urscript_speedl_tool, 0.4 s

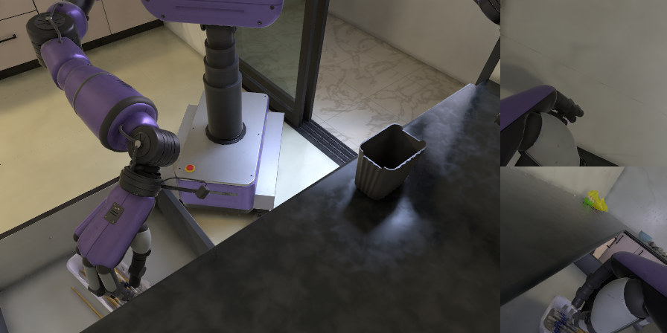R -282 853 404, -4 99 -16, -59 -15 -79, 2, tips 26 67 218, 41 96 219, 11 93 219, -17 75 98, -39 73 89. L 601 499 554, -36 46 -81, -90 7 44, 168, tips 26 19 216, 37 -182 218, 7 -183 219, -22 -184 213, -49 -181 180. Camera 970, 0 74 67, 100 0 0

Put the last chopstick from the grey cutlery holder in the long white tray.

speedl(in_tool([0.021, -0.007, 0.103, -0.11, 0.07, -0.07]), a=5) # right
rq_move(255) # right
set_thumb([0.000, 0.000, 0.000]) # right
set_index([0.000, 0.000, 0.000]) # right
set_middle([0.000, 0.000, 0.000]) # right
set_ring([0.000, 0.000, 0.000]) # right
set_little([0.000, 0.000, 0.000]) # right
speedl(in_tool([0.000, 0.000, 0.000, 0.00, 0.00, 0.00]), a=5) # left
rq_move(0) # left
set_thumb([0.000, 0.000, 0.000]) # left
set_index([0.000, 0.000, 0.000]) # left
set_middle([0.000, 0.000, 0.000]) # left
set_ring([0.000, 0.000, 0.000]) # left
set_little([0.000, 0.000, 0.000]) # left
